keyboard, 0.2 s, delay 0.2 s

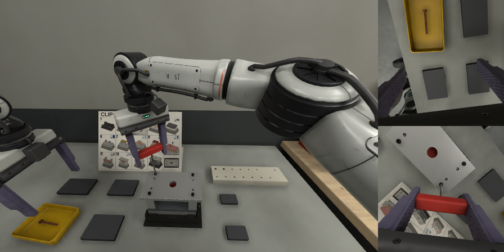R -120 292 300, 0 100 0, -80 0 -59, 75. L -400 350 231, 0 100 0, 3 0 100, 128. Base. Camera 527, 0 51 86, 100 0 0

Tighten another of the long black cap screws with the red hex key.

R> r1 e23 x10
